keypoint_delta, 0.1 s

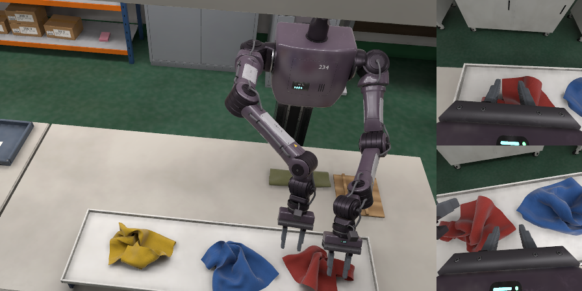R 276 1185 694, -9 84 -53, -99 0 17, 42. L 408 1180 598, -9 75 -65, -99 0 14, 37. Base. Camera 2130, 2 72 69, 100 -3 0

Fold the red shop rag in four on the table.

R502511495500500501500500501 L498514489498498499498499499
